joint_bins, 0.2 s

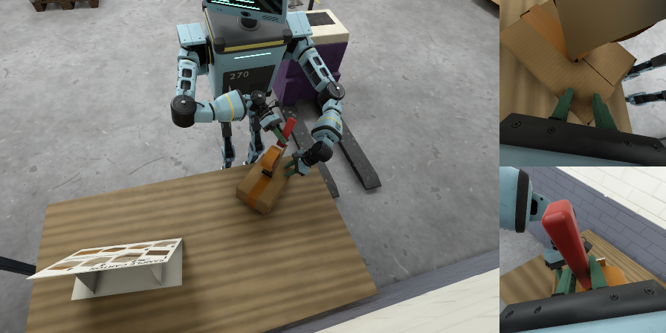R joints 101 22 -98 121 13 -74 55, 502 34 300, 85 37 -38, 53 -66 53, 22. L joints 86 19 -81 56 108 -74 -80, 554 57 120, -19 -54 -82, -94 34 0, 35. Torso joints 484. Base. Camera 1065 -351 1115, -49 21 -84, 30 95 5

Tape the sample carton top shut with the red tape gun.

125 107 121 126 117 104 125 0 128 128 128 128 128 128 128 83 128 128 128 128
